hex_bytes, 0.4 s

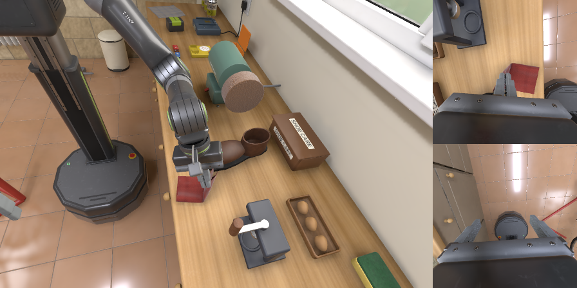R -391 424 132, 0 100 0, -97 0 -25, 110. L 30 486 271, 25 95 -17, -97 25 -4, 2. Camera 1436, 9 77 64, 99 -12 0

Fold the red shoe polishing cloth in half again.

8067FF8038008008000008329DF797B7E7FF8A3FFF
